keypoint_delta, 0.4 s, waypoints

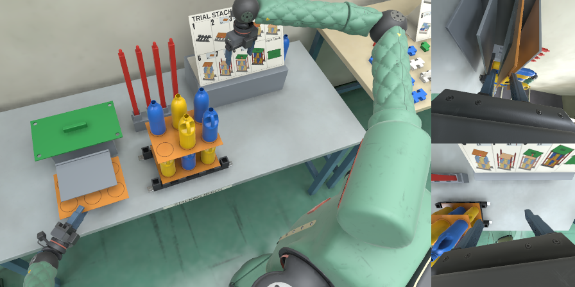R 127 899 952, 0 100 0, 83 0 56, 90. L -436 1183 435, 41 0 91, 0 -100 0, 30. Base. Camera 1997, 4 85 53, 100 -4 0

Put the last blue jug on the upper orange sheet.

R615545589500500501500500501 L501500501
